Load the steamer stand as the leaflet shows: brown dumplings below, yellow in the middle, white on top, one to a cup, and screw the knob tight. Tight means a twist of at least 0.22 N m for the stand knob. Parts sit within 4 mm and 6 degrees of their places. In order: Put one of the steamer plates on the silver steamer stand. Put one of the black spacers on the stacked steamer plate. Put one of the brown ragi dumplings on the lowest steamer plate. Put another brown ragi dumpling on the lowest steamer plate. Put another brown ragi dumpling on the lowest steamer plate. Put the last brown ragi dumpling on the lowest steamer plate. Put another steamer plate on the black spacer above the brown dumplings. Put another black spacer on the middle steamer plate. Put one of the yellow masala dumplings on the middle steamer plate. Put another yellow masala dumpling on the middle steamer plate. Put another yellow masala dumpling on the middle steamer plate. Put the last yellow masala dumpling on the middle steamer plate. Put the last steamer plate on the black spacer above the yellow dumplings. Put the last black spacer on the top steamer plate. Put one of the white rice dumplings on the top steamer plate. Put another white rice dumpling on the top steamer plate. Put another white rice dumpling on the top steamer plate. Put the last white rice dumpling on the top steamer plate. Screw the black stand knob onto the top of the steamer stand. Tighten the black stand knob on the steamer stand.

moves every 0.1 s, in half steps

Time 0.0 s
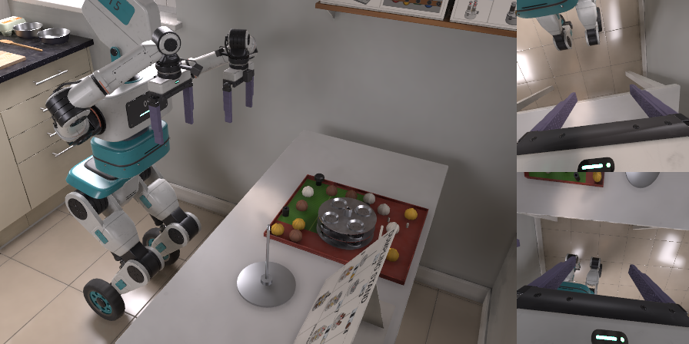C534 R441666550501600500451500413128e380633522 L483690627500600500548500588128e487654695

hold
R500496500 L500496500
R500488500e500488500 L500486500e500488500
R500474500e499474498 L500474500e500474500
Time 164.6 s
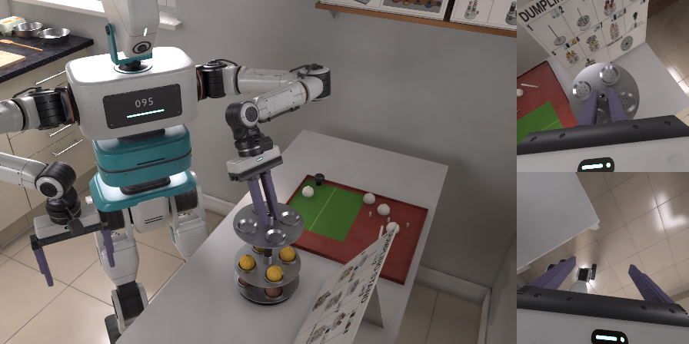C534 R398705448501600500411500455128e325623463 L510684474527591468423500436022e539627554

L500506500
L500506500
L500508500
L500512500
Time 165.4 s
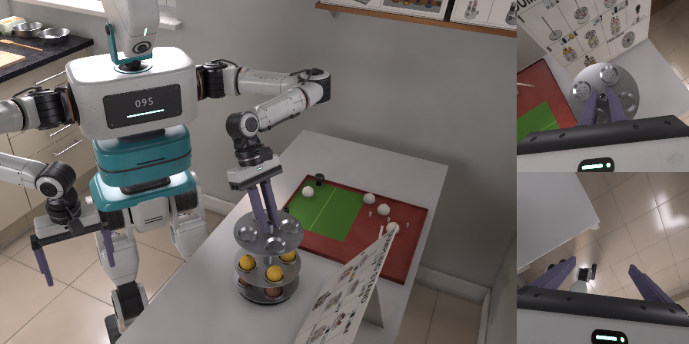C534 R398705448501600500411500455128e325623463 L510692474527591468423500436022e539631554

L497530500
L499530498
L499530498
L499526498
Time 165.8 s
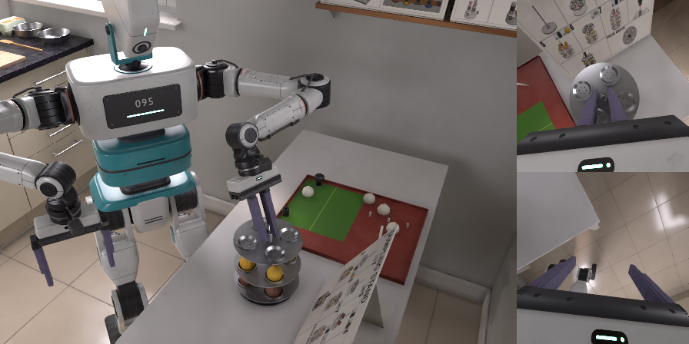C534 R398705448501600500411500455128e325623463 L510698474527591468423500436022e539634553

L497522500
L500516500
L500512500
L500510500e499498498
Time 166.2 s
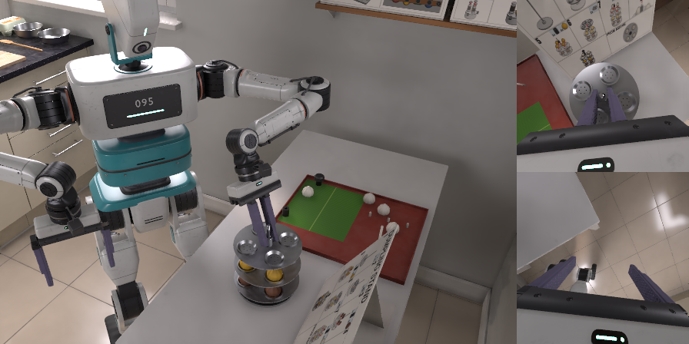C534 R398705448501600500411500455128e325623463 L509702474527591468423500436022e539636553

L500508500
hold
hold
L500500500
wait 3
L501500502499500498515
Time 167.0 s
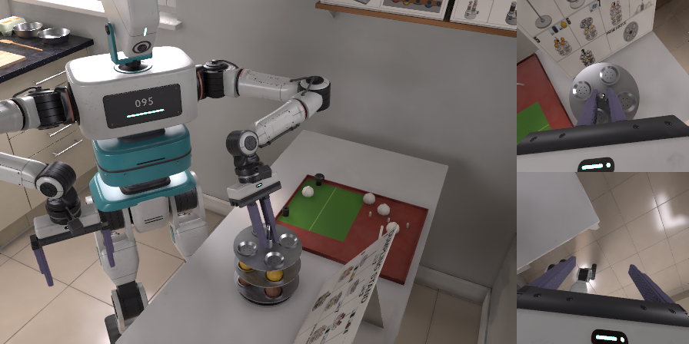C534 R398705448501600500411500455128e325623463 L510703474527591468423500436022e539635553

L501500502499500498514
hold
hold
hold
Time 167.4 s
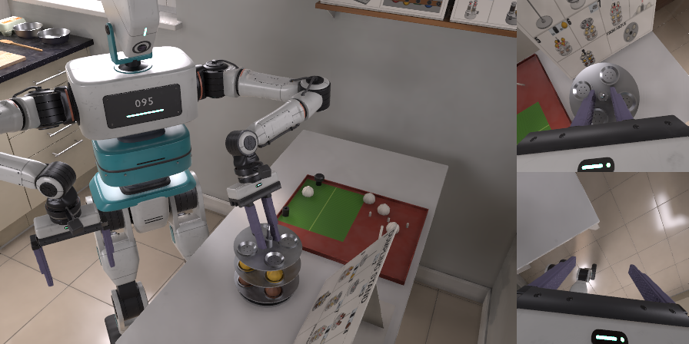C534 R398705448501600500411500455128e325623463 L510703474527590467423500436037e539635553

hold
hold
hold
L495492506
L489480513
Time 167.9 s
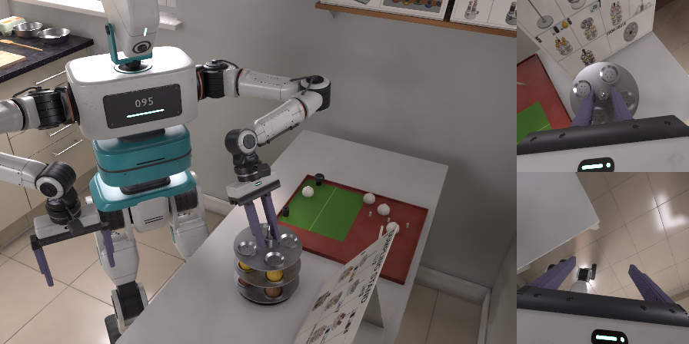C534 R398705448501600500411500455128e325623463 L509702475527590467423500436036e539635553

L484468519
L483462527501502502500
L491462546501512502500
L504470564500522500500
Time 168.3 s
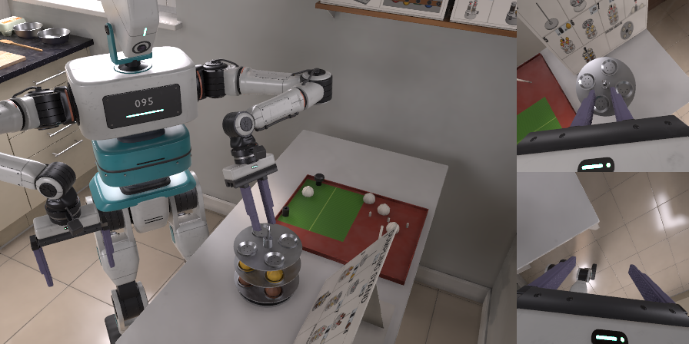C534 R398705448501600500411501455128e325623463 L506695481525591466421499439036e541632558

L518486573500530500500
L525502576500534500500
L528508573500536500500
L528508573503536500500
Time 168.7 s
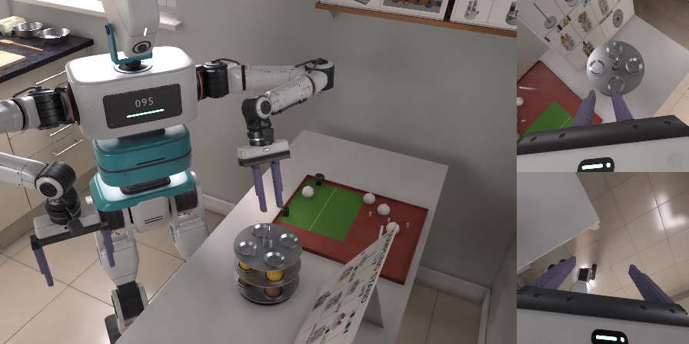C534 R398705448501600500411501455128e325623463 L512694499515590460407499464036e546635584

L525510573503536500500
L523514572500536500500
L522520575500536500500
L523526577502536499500e452522621
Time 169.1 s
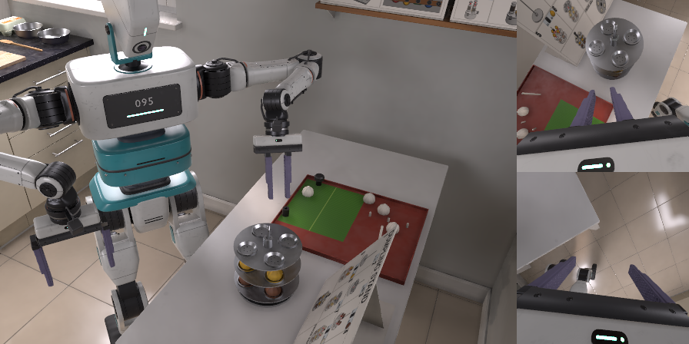C534 R398705449501600500411501455128e325623463 L517697516504590457400499490036e540639613

L522534578502536499500
L521540576500536500500
L519544578501538502500e434512587
L517550582503538500500
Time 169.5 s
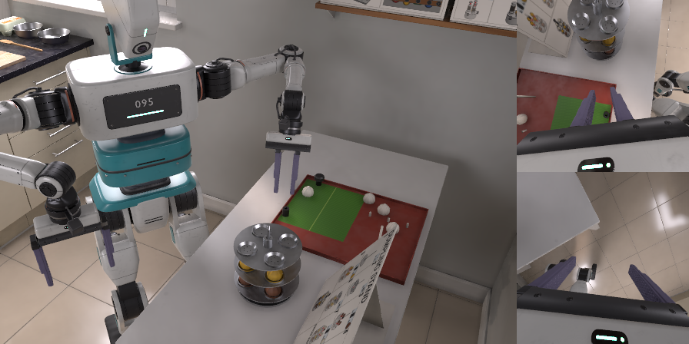C534 R398705448501600500411501455128e325624463 L521706533491590458402499518036e527642635

L517556582502536499500
L516562577502532499500
L511566553500524500500e474500522
L507566530500514500500
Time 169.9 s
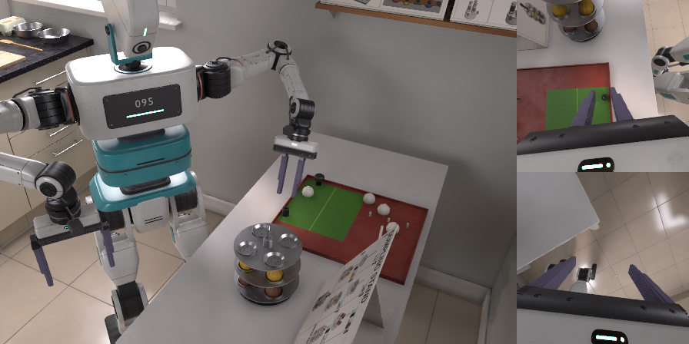C534 R398705449501600500411501455128e325623463 L524720547483590460407499538036e516642645

L502552513502506499500
R500500500 L499534506
L500516500
L500504500
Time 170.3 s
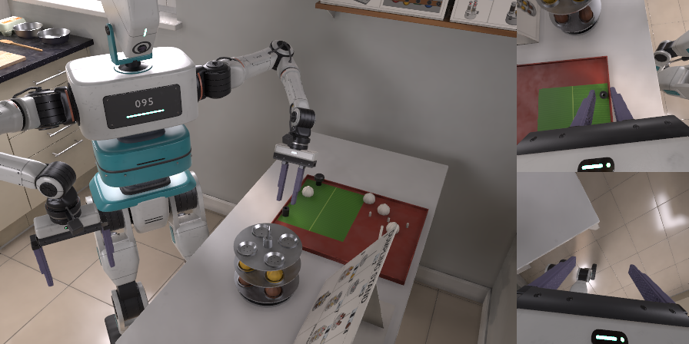C534 R398705449501600500411501455128e325623463 L524727548483590461408499539036e518642644

hold
hold
L500508497
L500518497
L500524497e509506491
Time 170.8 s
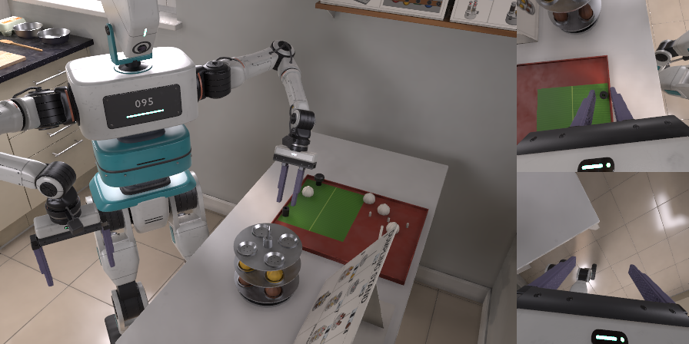C534 R398705449501600500411500455128e325623463 L524729548483591461408499539036e519641643

L499526498
L499524498
L500520500
L500518500
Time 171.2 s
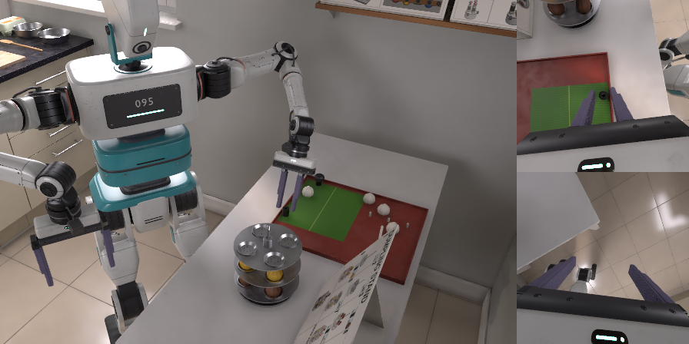C534 R398705448501600500411500455128e325623463 L524734547483591461408499539036e521642641

L500516500
L500510500
hold
hold
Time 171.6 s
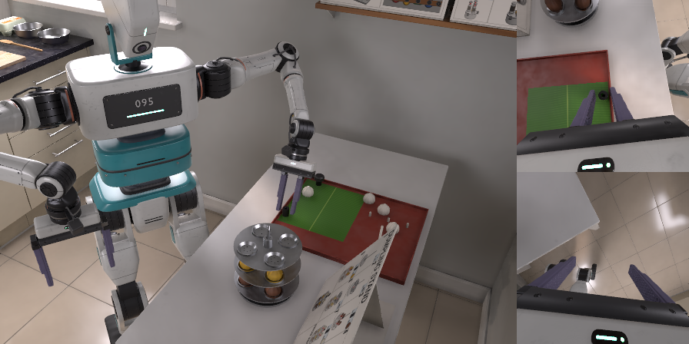C534 R398705449501600500411500455128e325623463 L524736547483591461408499539036e522642640

L500500500499500498495
hold
L500500500500500500500
hold
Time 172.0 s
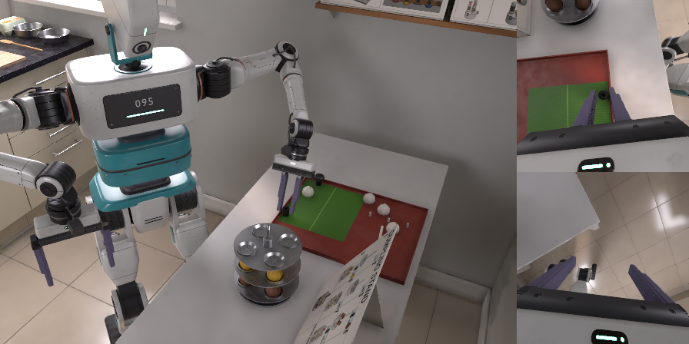C534 R398705449501600500411500455128e325623463 L524736547483591461408500539031e521642640

L500500500500500500495
hold
L500500500500500500495
hold
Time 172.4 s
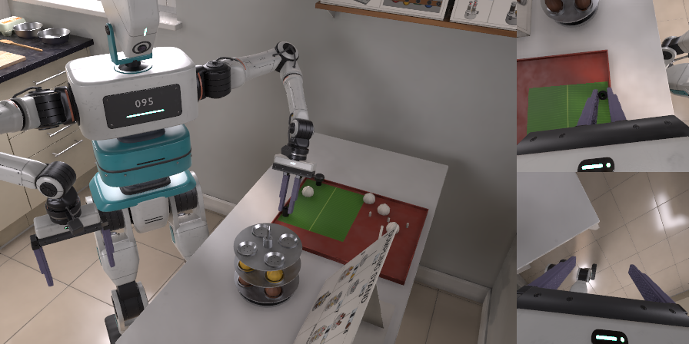C534 R398705449501600500411500455128e325623463 L524736547483591461408500539021e521642640

L500500500500500500495
hold
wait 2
L500488500
L499472498
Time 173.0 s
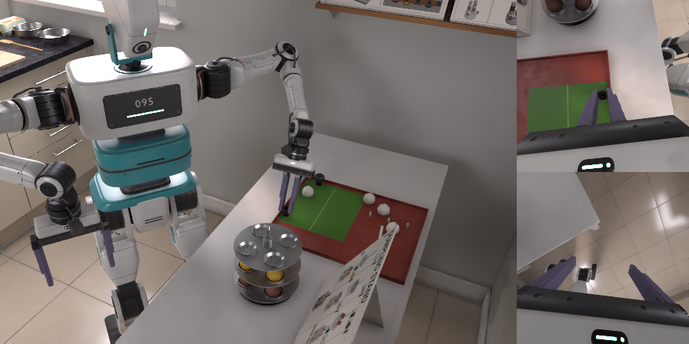C534 R398705448501600500411500455128e325623463 L524735547483591461408500539021e521642641

L497454500e482504516
L498440501
L499430498
L499426491501498502500
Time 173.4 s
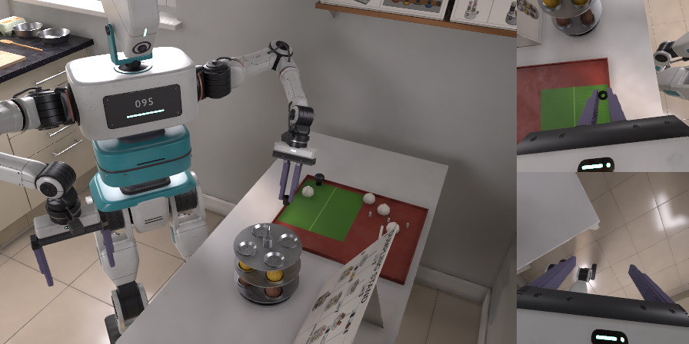C534 R398705449501600500411500455128e325623463 L523723547484591461408500539021e517642645

L496418474501492502500e505508496
L492412454500486500500
L487416438500482500500
L485422427498478501500
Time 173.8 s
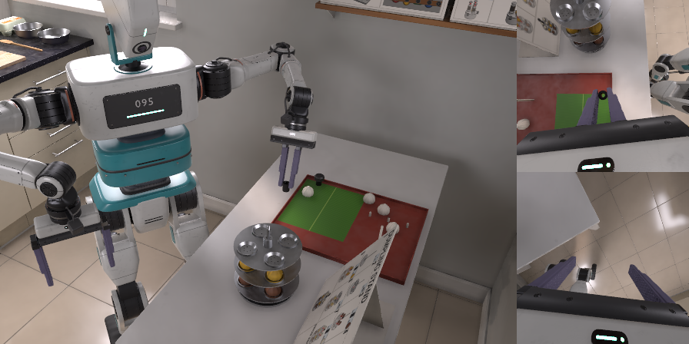C534 R398705449501600500411500455128e325623463 L522704538487591460405500530021e521642640

L484424423498478501500
L481428422500478500500
L480432418500476500500
L481436415498474501500
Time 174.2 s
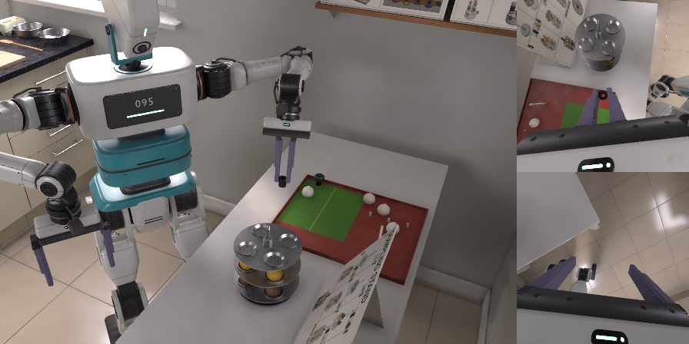C534 R398705449501600500411500455128e325623463 L518690523494591459401500515021e536640622

L482446410498472501500
L483456404499470498500
L482470400499468498500e527468367
L480482396498468501500
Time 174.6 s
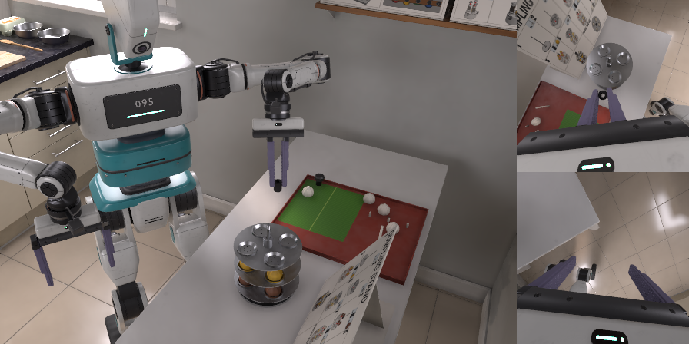C534 R398705448501600500411500455128e325624463 L514678500504591459400500490021e545633594

L481492398498468501500
L480500404497470500500
L482508417497474500500
L486516436499480498500
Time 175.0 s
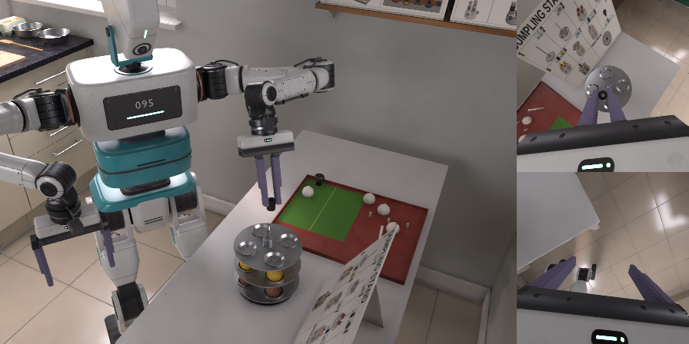C534 R398705448501600500411500455128e325624463 L510678479513591460405500468021e543629567

L493524463499488498500
L497526485
L500516497498498501500
hold
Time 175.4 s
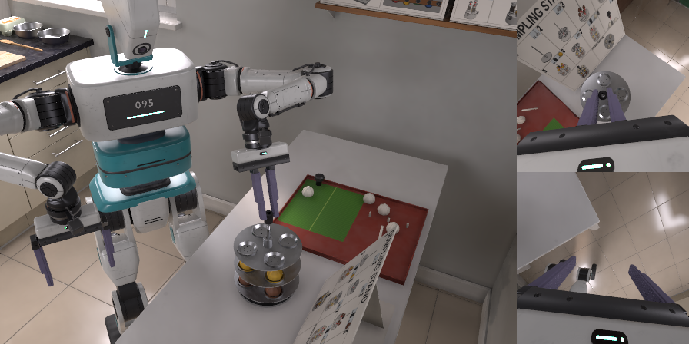C534 R398705449501600500411500455128e325624463 L509682474516591461407500463021e542630561

hold
hold
L500504500
L500504497
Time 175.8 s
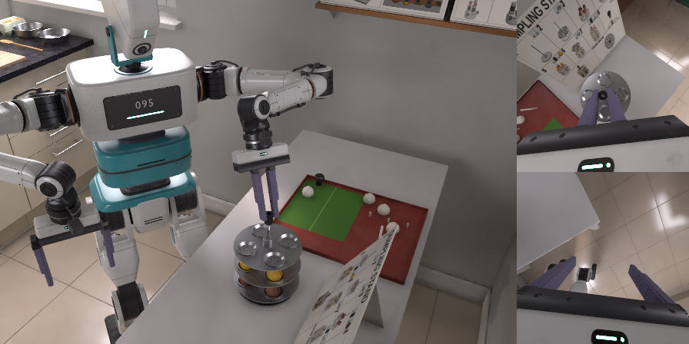C534 R398705449501600500411500455128e325624463 L509683474516591461407500462021e542630562

L500504497
L500504497
L500506497
L500506500
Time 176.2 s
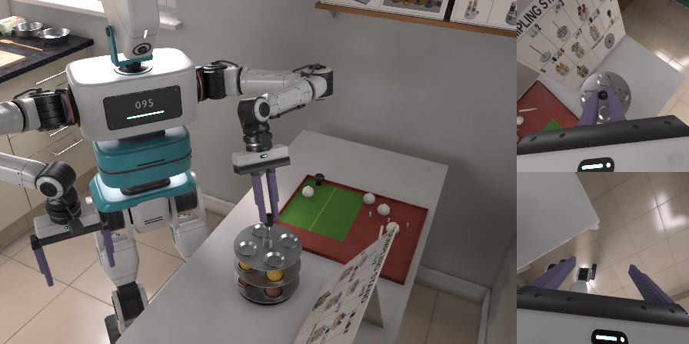C534 R398705449501600500411500455128e325624463 L509684474516591461407500463021e542630561

L500506500
L499506498
L499510498
L500514500
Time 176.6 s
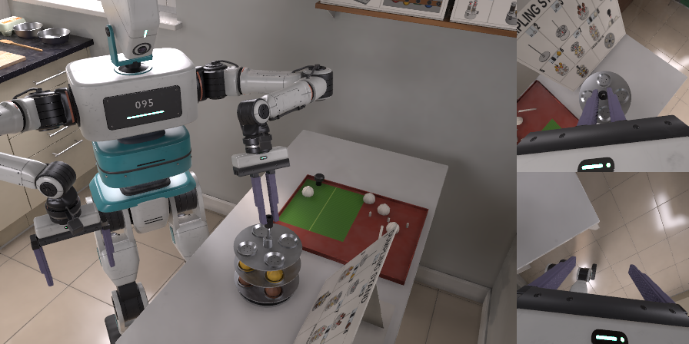C534 R398705449501600500411501455128e325624463 L509685474516590460407500462021e542631561

L501526502
L503536500
L500528500e502506503
L498524501
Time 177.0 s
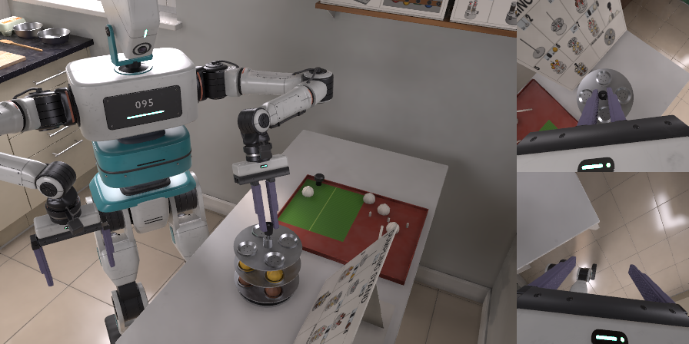C534 R398705449501600500411501455128e325624463 L509691474516591461407500462021e542633561

L497518500
L499514498
L500510500
L500508500
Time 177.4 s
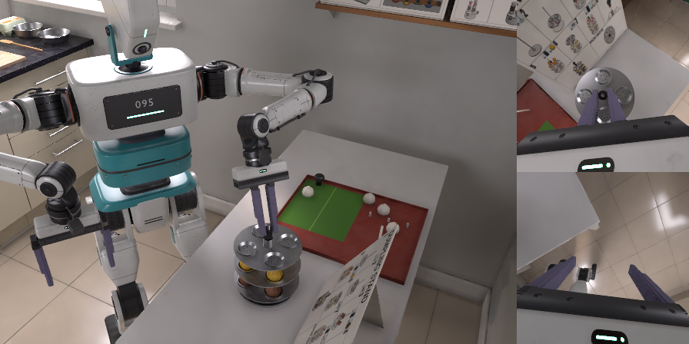C534 R398705449501600500411500455128e325624463 L509694474516591461407500463021e542634561

hold
hold
hold
L500500500500502500515
L500500500500502500514
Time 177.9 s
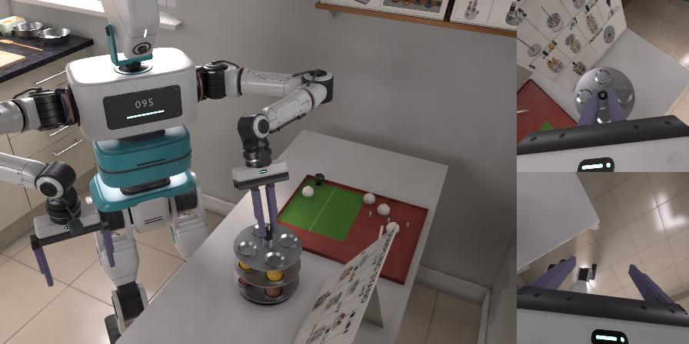C534 R398705449501600500411500455128e325624463 L509694474516591461407500463021e542634561

hold
hold
hold
hold
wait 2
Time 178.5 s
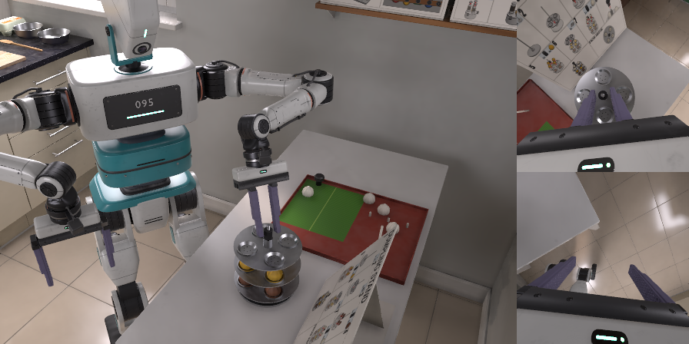C534 R398705449501600500411500455128e325624463 L509694474515591460407500463035e542634561

L498490504
L497476510
L494462519
L495454528500500500513
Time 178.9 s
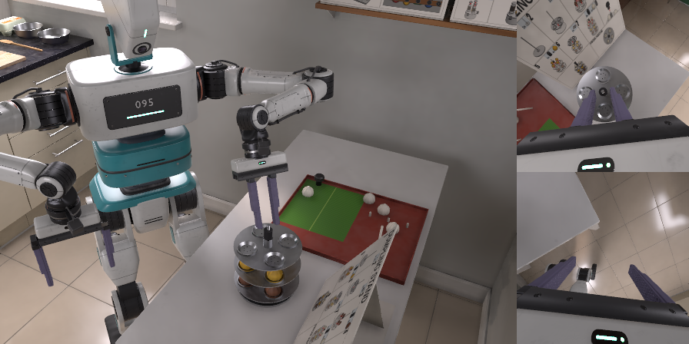C534 R398705448501600500411501455128e325624463 L508688477515591460407500463035e542633563

L519464543504504502500
L545478559507510503520
L563492570507512503500
L571500575508512504500
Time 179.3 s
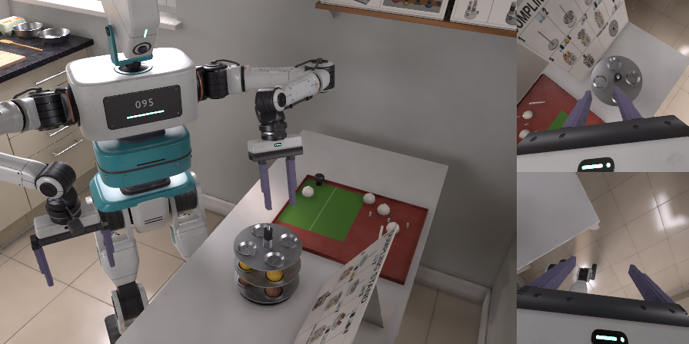C534 R398705449501600500411501455128e325624463 L518684490511592463405499470055e545633578

L573510578510514503500
L573518578508514501500
L572526576508512501500
L573530573508512501500
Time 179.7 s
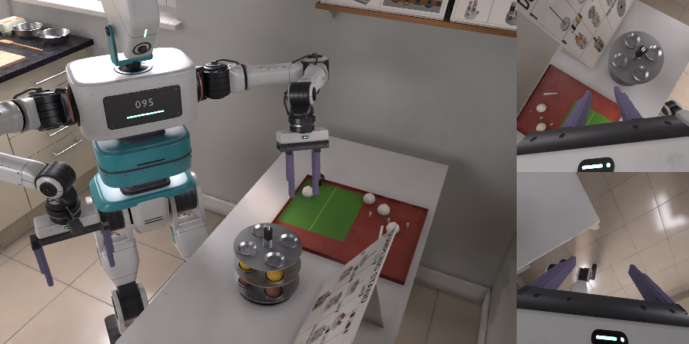C534 R398705449501600500411501455128e325624463 L534689507506594468402499480055e544637600

L571532572508512501500
L571530572507512500500
L571532572507512500500
L571532572507512500500
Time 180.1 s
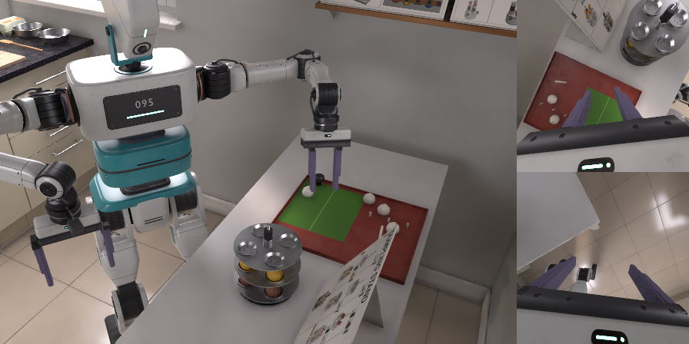C534 R398705449501600500411501455128e325624463 L550696523502596472401499489055e539639615

L570534570507512500500
L572536569507510500500
L572538569507510500500
Re502500499 L572538569507512500500e488508518
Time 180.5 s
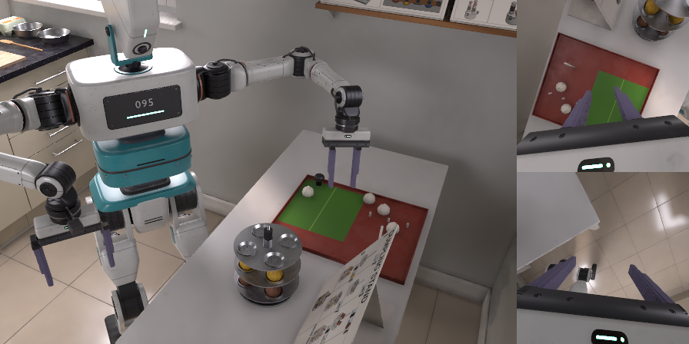C534 R398705449501600500411501455128e325624463 L564703537499597476400499496055e535640623

L572536569508512497500
L572532569508512497500
L573534573507512500500
L573534571507512500500
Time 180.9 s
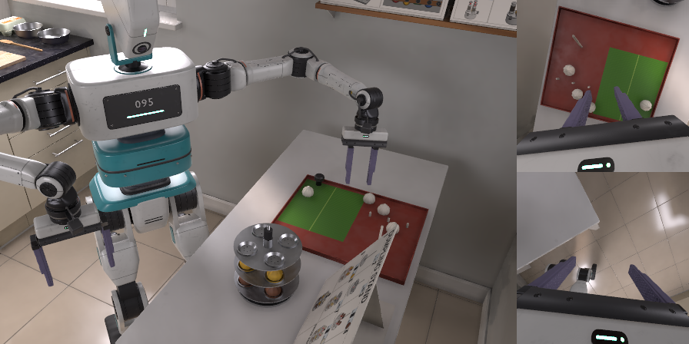C534 R398705449501600500411501455128e325624463 L582711554497598482400498507055e534640624

L574538568508512497500
L569542561506510498500
L553550546505506496500
L533558528503504498500
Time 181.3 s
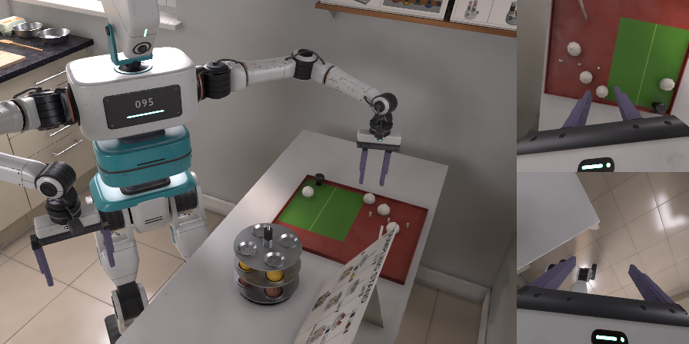C534 R398705449501600500411501455128e325624463 L594722566497599486401499513055e537640621

L514550512
L504534505
L501516502500500497500
hold
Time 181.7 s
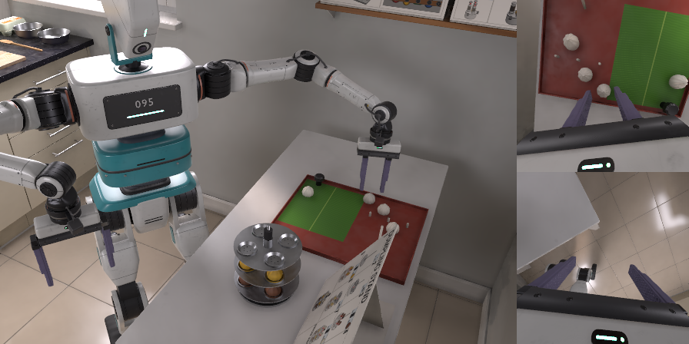C534 R398705449501600500411501455128e325624463 L596728567497599486401499514055e538641618

hold
L500508500
L500518500
L499528498
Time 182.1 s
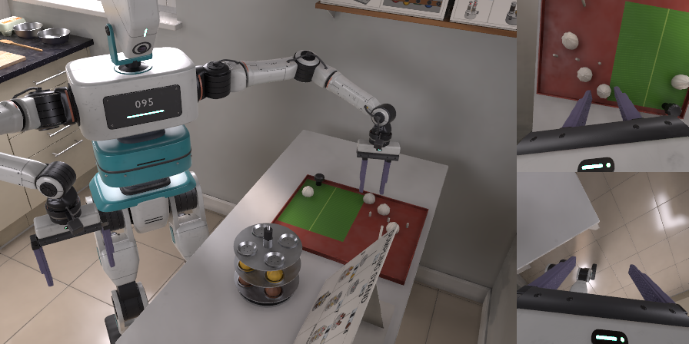C534 R398705449501600500411500455128e325624463 L596730567498599486401500514055e538641618

L497532500
L498530501
L500526500
L500522500
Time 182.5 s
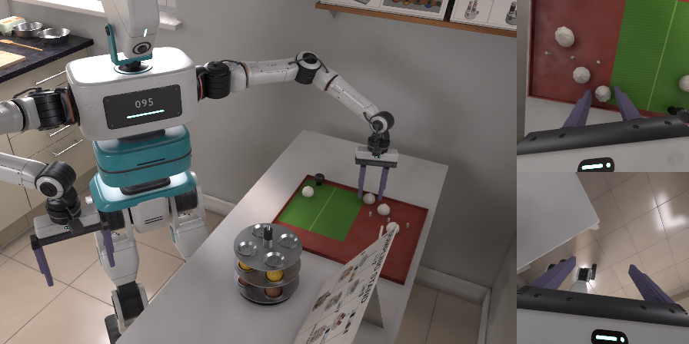C534 R398705449501600500411500455128e325624463 L595736567498599486401499514055e539641616

L503518500
L500510500
L500504500
hold
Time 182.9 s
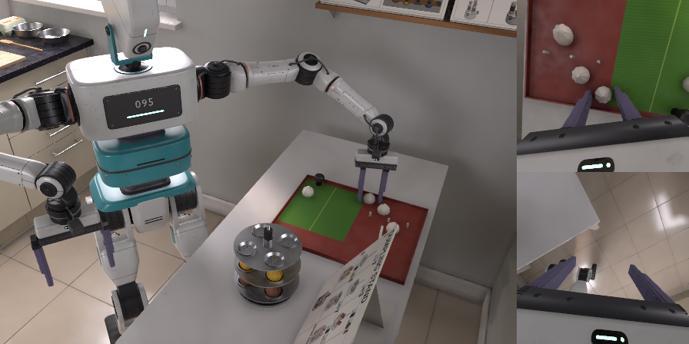C534 R398705449501600500411500455128e325624463 L595739567498599486401500514055e539642615

L500500500500500500497
L500500500500500500496
L500500500500500500509
L500500500500500500497
hold
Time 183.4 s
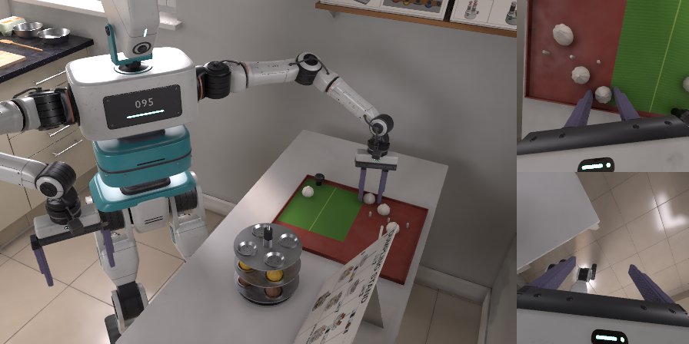C534 R398705449501600500411500455128e325624463 L596739567498599486401500514051e539642615

hold
L500500500500500500497
L500500500500500500497
hold
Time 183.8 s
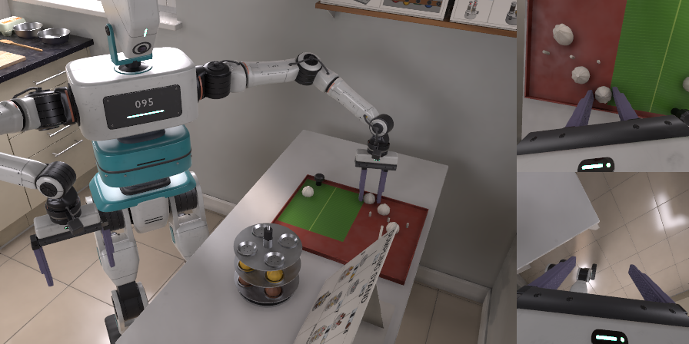C534 R398705449501600500411500455128e325624463 L596739567498599486401500514048e539642615

hold
L500500500500500500497
hold
L500500500500500500497
